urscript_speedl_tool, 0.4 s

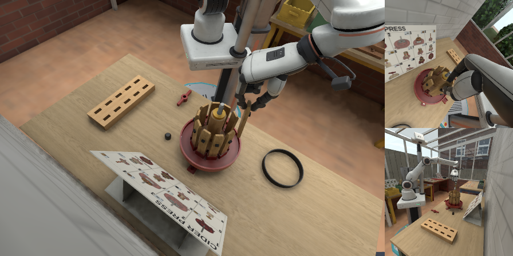R 206 449 377, 6 100 -1, -97 6 23, 0, tips 22 53 176, 23 81 177, 9 64 89, -14 61 79, -31 60 72. Base. Camera 783, 7 84 54, 100 -8 0

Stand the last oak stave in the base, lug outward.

speedl(in_tool([-0.002, 0.015, 0.154, -0.20, 0.02, 0.22]), a=5)
rq_move(255)
set_thumb([0.000, 0.000, 0.000])
set_index([0.000, 0.000, 0.000])
set_middle([0.000, 0.000, 0.000])
set_ring([0.000, 0.000, 0.000])
set_little([0.000, 0.000, 0.000])
set_base([0.000, 0.000, 0.000])
